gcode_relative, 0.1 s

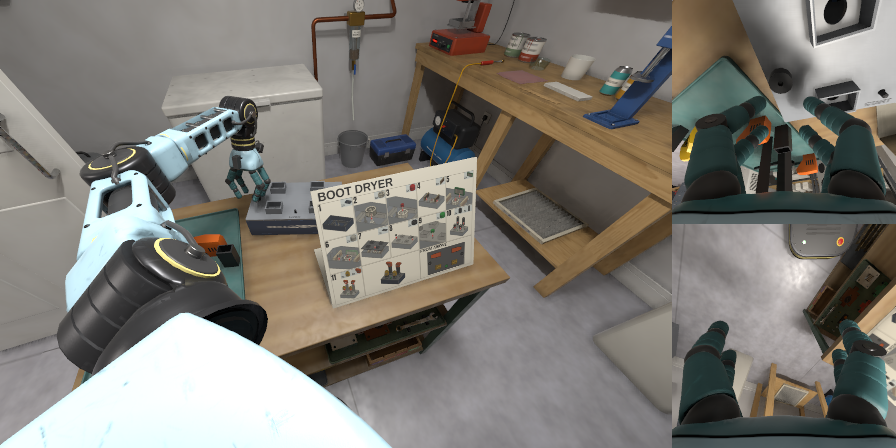R 382 -259 314, 0 0 -100, 0 100 0, 112, tips 19 -66 131, 19 66 131, -19 66 131, -19 -66 131. L 348 608 127, -23 -12 -97, 46 -89 0, 38, tips 19 28 131, 19 -26 131, -19 -26 131, -19 26 131. Base. Head 42 48. Camera 112 54 602, 49 45 -75, 67 -74 0

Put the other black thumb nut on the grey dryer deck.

T2 G91 G1 X-8.4 Y-11.1 Z10.0 A0.2 B0.0 C1.0 S36.2
